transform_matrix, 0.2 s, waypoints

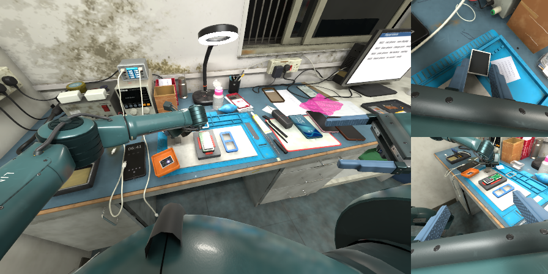R 272 -354 212, 47 81 -34, 88 -46 12, 110. L 595 40 27, 54 49 -68, 68 -73 1, 35. Camera 109 -16 450, 70 -14 -70, -20 -98 0
right matrix: 0.058 0.881 0.470 0.272 0.355 -0.458 0.815 -0.354 0.933 0.120 -0.339 0.212; gripper: 0.110
left matrix: 0.496 0.679 0.541 0.595 0.466 -0.734 0.493 0.040 0.732 0.007 -0.681 0.027; gripper: 0.035

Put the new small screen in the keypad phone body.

left matrix: 0.516 0.646 0.562 0.590 0.444 -0.763 0.469 0.033 0.732 0.007 -0.681 0.050; gripper: 0.026
